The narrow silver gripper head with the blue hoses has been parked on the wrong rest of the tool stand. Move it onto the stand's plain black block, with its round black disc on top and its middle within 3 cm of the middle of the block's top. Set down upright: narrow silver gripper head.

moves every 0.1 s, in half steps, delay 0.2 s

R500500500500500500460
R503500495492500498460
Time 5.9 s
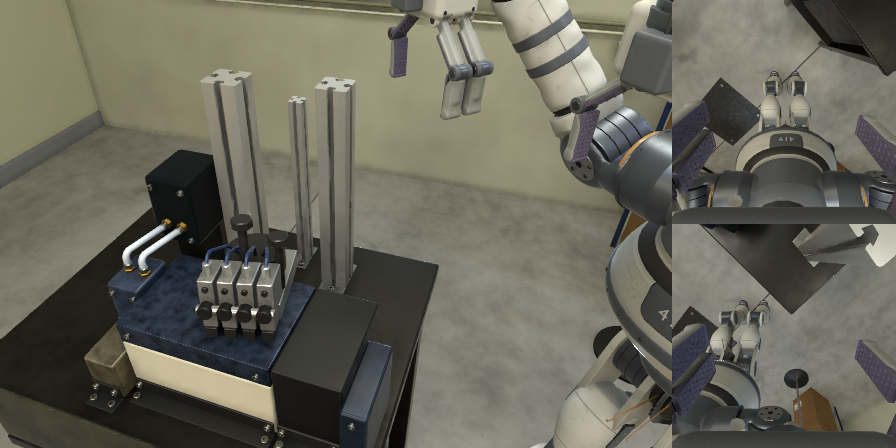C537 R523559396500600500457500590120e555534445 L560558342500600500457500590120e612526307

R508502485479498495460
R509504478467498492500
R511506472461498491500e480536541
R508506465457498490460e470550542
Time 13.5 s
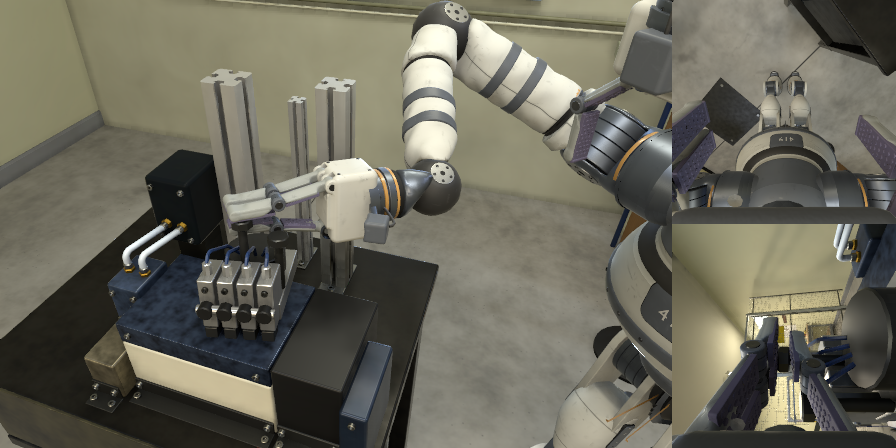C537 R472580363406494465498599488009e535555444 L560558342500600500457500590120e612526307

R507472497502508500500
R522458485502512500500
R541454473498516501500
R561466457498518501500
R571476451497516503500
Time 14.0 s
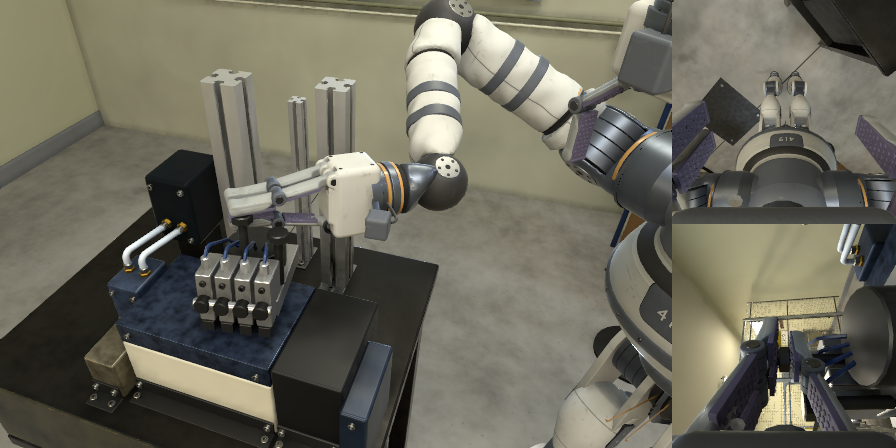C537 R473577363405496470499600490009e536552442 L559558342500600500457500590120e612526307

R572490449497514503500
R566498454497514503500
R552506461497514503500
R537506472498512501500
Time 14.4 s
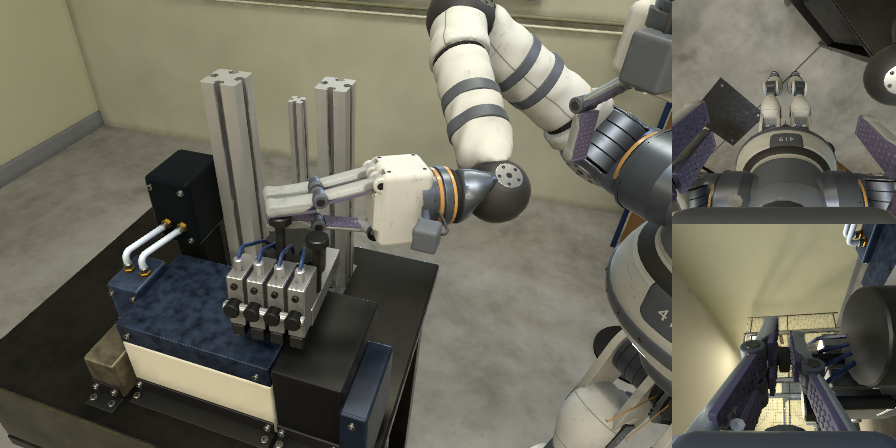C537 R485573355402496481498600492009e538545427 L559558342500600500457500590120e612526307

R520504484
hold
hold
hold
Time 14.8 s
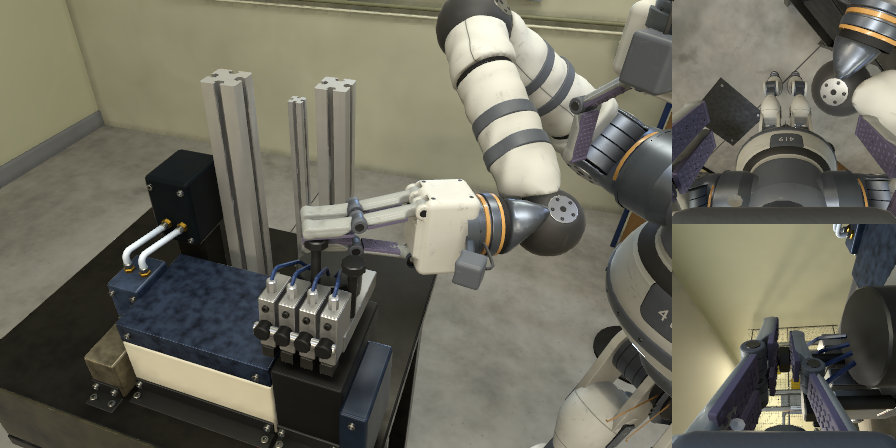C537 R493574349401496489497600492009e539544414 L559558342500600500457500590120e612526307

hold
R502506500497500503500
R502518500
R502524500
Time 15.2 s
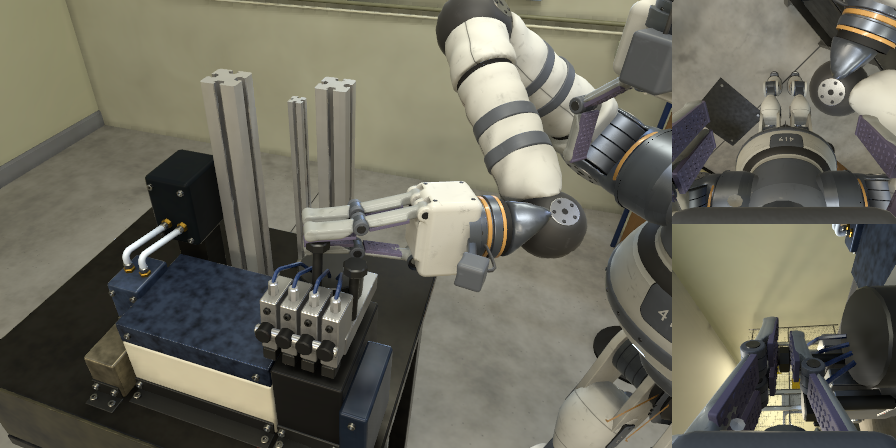C537 R493575349401496488497600492009e539545414 L560558342500600500457500590120e612526307

R500518500
R502508500
hold
hold
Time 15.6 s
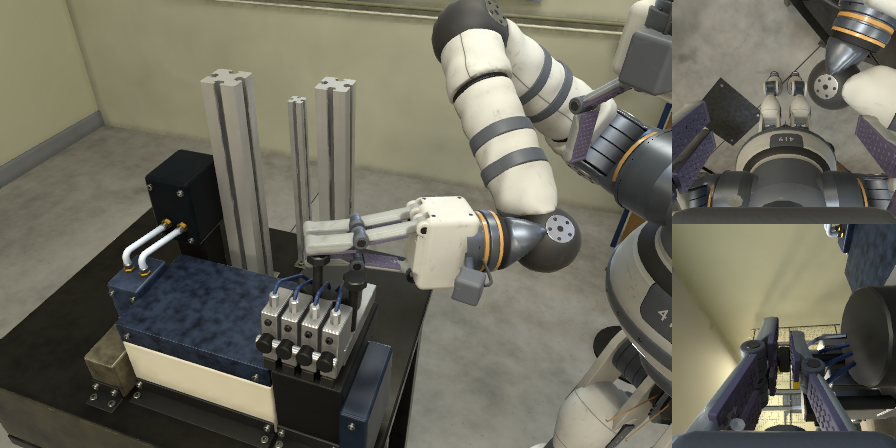C537 R493579349401495488496599490009e538547412 L560558342500600500457500590120e612526307

hold
hold
R502504499502500499514
R502504499502500499511
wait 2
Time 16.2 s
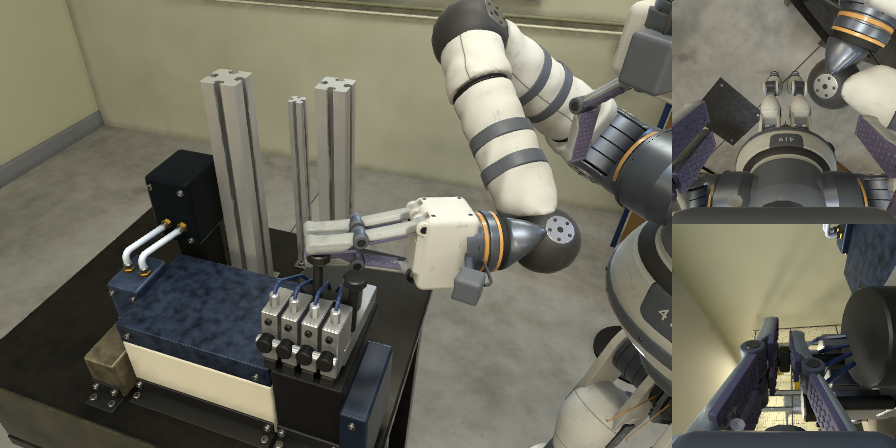C537 R493579349401495489496599490009e537547412 L560559342500600500457500590120e612526306

R500504498
hold
R504502507
R511502523
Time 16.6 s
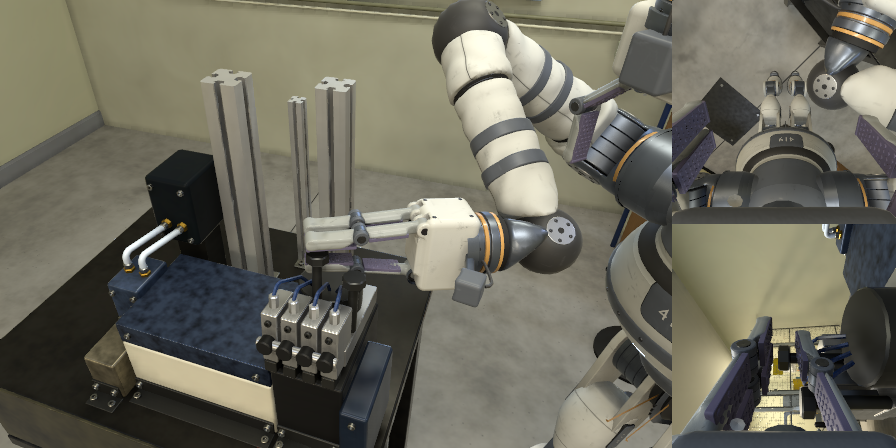C537 R494579349401495489496599491020e537547412 L560559342500600500457500590120e612526306

R516496545
R517486566
R519472578500500500539
R518456582
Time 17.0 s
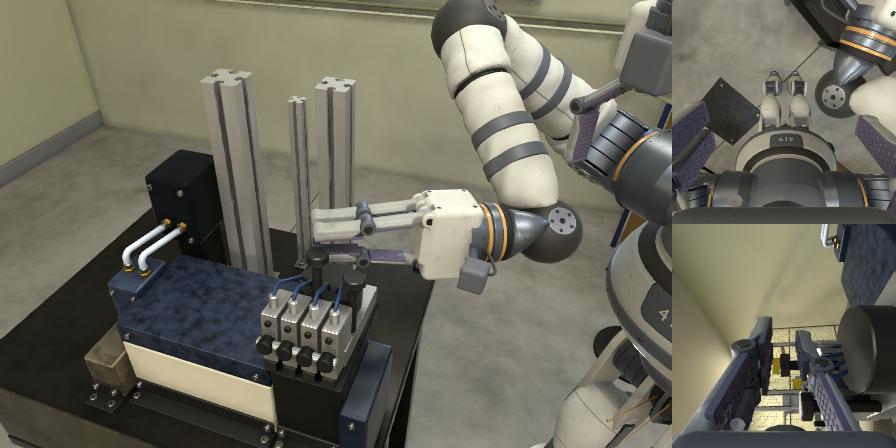C537 R496579355401495488496600491020e538546415 L560559342500600500457500590120e612526306

R516448574500502500540
R511446556500502500540
R506458536500502500540
R502476517500500500540
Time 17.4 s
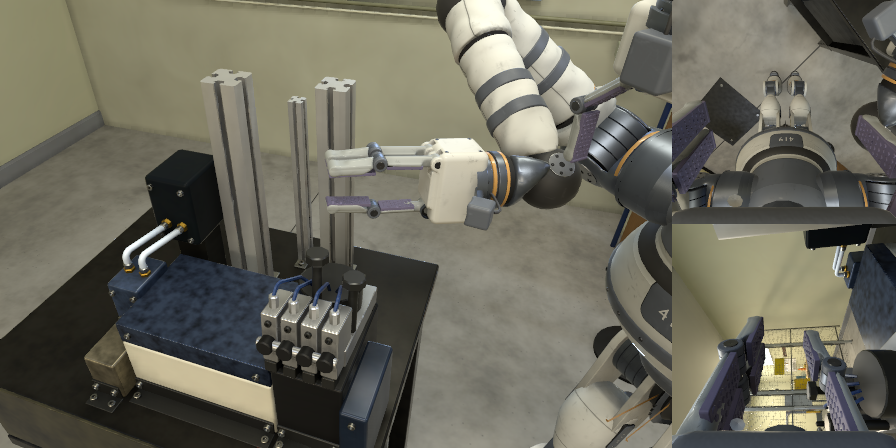C537 R499571369401495488497600491047e541542432 L560559342500600500457500590120e612526306

R501494504500502500540
R500498500500502502533
hold
R500498500500500500500
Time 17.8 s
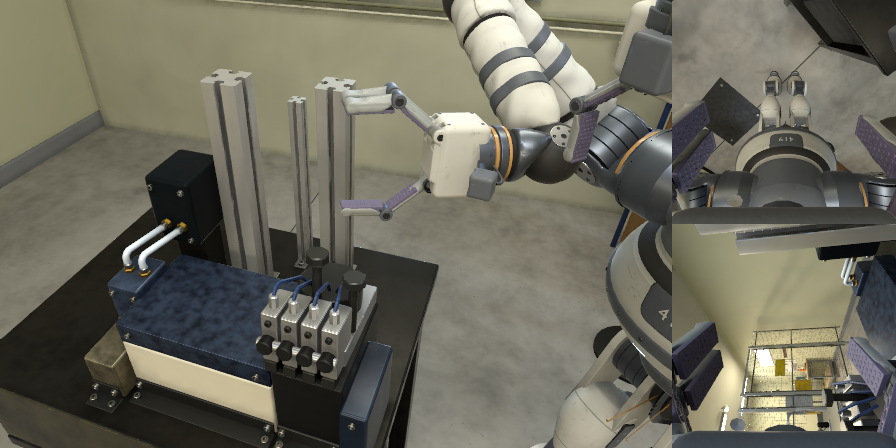C537 R499567372401496488497600491119e544541439 L560559342500600500457500590120e612526306

hold
hold
hold
hold
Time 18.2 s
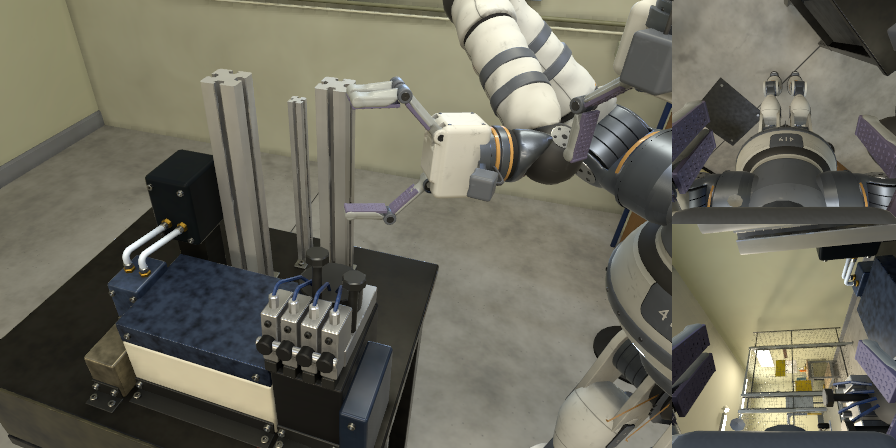C537 R499567372401495488496600491120e544541439 L560558342500600500457500590120e612526307

hold
hold
hold
hold
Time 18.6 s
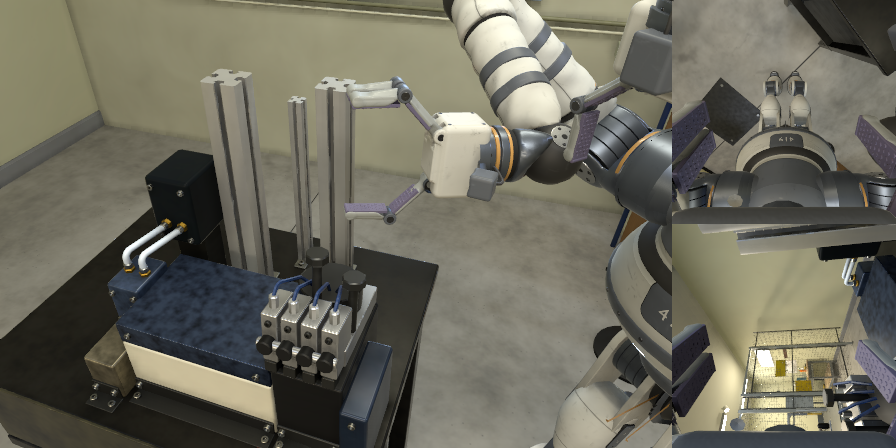C537 R499567372401495488496600491120e544541439 L560558342500600500457500590120e612526307

hold
hold
hold
hold
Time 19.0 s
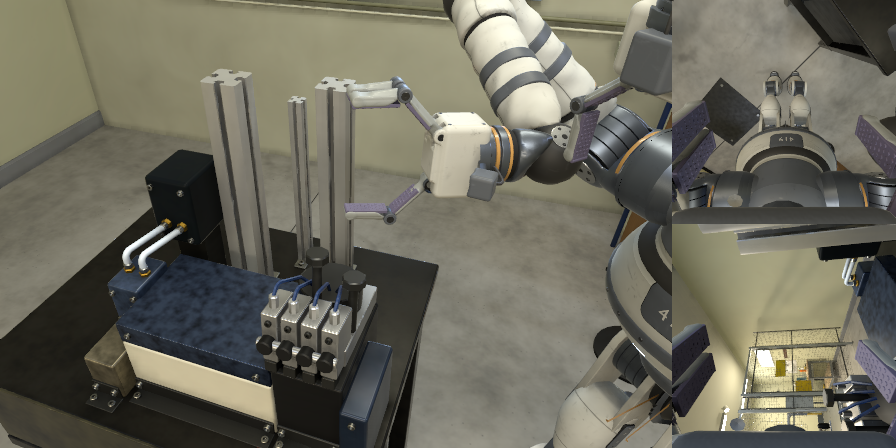C537 R499567372401495488496600491120e544541439 L560558342500600500457500590120e612526307

done
